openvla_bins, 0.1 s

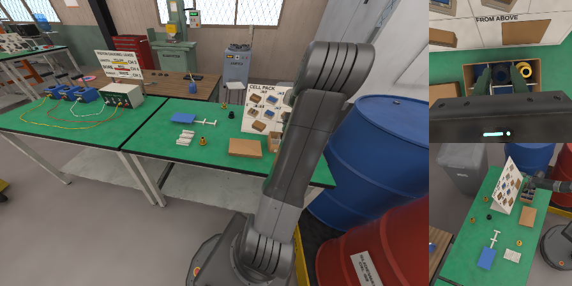R 413 -77 804, 7 43 90, 98 13 -14, 36. Base. Camera 602, 0 -73 -68

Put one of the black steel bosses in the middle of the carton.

128 133 133 128 128 128 0 128 128 128
